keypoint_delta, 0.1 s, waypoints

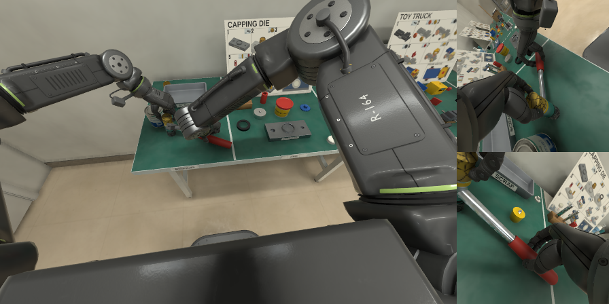R -75 455 367, 0 100 0, 27 0 96, 19, tips 13 22 104, 20 54 106, 5 54 105, -9 36 47, -18 35 43. L -218 397 402, -13 99 3, -98 -13 -12, 17, tips 11 -19 104, 13 -58 105, 5 -38 53, -9 -36 47, -18 -35 43. Base. Camera 491, 0 84 55, 100 0 0

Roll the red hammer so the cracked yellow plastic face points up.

R500504500504499513496499485t502517495i499489496m500492497r500500500l501499501 L501502500515501503483497499t513457477i510542475m500500500r500501500l500500500 B499499500
